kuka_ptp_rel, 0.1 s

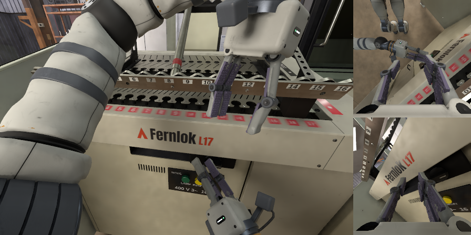R joints 77 7 100 107 -24 18 110, 357 256 778, 28 95 13, 74 -12 -66, 30. L joints 170 40 77 92 -44 -114 57, 357 200 949, -19 0 -98, -1 100 0, 59. Torso joints 282. Camera 151 75 1061, 51 72 -47, 82 -57 0

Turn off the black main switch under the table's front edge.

R: PTP_REL {A1 -2.79, A2 -0.87, A3 1.30, A4 0.35, A5 -0.96, A6 1.60, A7 1.36}
